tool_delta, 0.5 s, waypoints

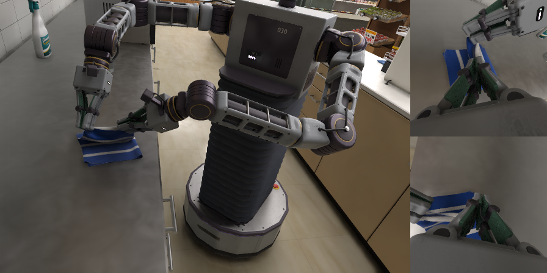R -266 406 614, -4 77 -63, -100 1 7, 3. L -159 411 631, -81 55 20, -19 -57 80, 2. Camera 1346, 7 55 83, 99 -13 0

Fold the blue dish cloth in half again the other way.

R501488541500501500502 L492456502494501494498
